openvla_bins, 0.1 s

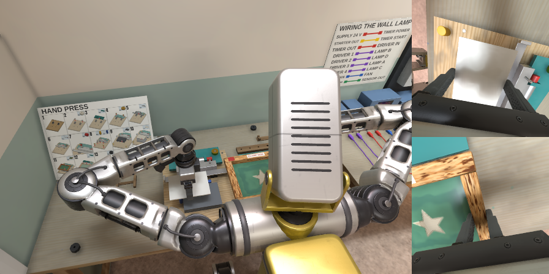R 321 122 905, 3 73 68, 99 -14 10, 25. L -62 164 860, 2 73 68, -16 -67 72, 99. Base. Camera 814, -3 -73 -68

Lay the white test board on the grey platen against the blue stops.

128 128 128 128 127 129 32 140 135 133 128 128 128 206 128 128 128
